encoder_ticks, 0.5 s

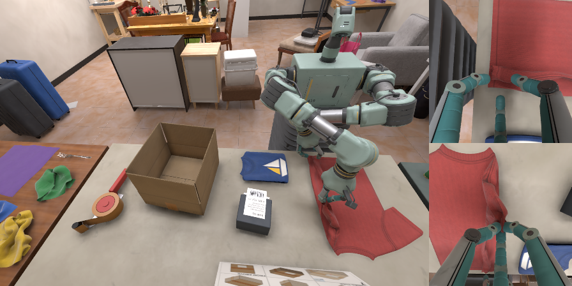R joints 112 12 -119 73 -89 87 -36, 585 -71 913, 3 0 -100, -47 -88 -1, 2, tips 0 -7 148, 9 7 148, -7 5 148. L joints 102 -13 -105 101 -112 119 101, 324 -44 859, 0 46 -89, 85 47 24, 43, tips 0 29 147, 25 -14 147, -26 -15 147. Torso joints 266. Base. Camera 965 -385 1561, -69 -13 -71, -12 99 -7
3321,2183,690,2875,1040,3043,1643,2,0,-7,148,9,7,148,-7,5,148,3211,1904,859,3195,770,3404,3198,43,0,29,147,25,-14,147,-26,-15,147,266,0,0,2048

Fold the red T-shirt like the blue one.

3321,2183,690,2875,1040,3043,1643,42,0,24,125,-25,-15,116,29,-17,114,3197,1898,824,3196,763,3406,3199,43,0,29,147,25,-15,147,-26,-15,147,266,0,0,2048
